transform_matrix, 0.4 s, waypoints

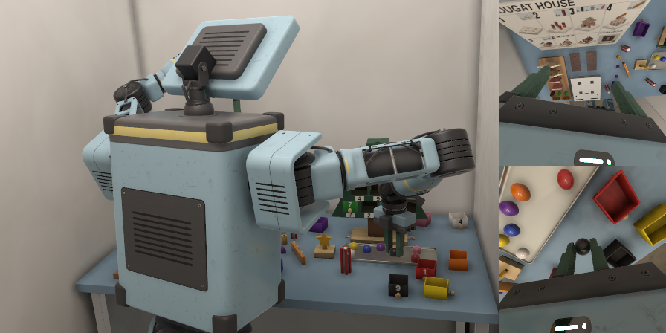R 417 -314 73, 0 0 -100, -35 -93 0, 26. L 480 297 413, 0 0 -100, 0 -100 0, 110. Base. Camera -937 -794 765, 78 55 -28, 55 -83 -8
right matrix: 0.935 -0.355 0.001 0.417 -0.355 -0.935 0.001 -0.314 0.001 -0.001 -1.000 0.073; gripper: 0.026
left matrix: 1.000 0.001 0.000 0.480 0.001 -1.000 -0.001 0.297 0.000 0.001 -1.000 0.413; gripper: 0.110
base: 0.000 0.000 0.000

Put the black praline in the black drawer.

right matrix: 0.666 -0.746 0.003 0.367 -0.746 -0.666 0.000 -0.338 0.002 -0.002 -1.000 0.073; gripper: 0.024
left matrix: 1.000 0.001 0.000 0.480 0.001 -1.000 -0.001 0.296 0.000 0.001 -1.000 0.414
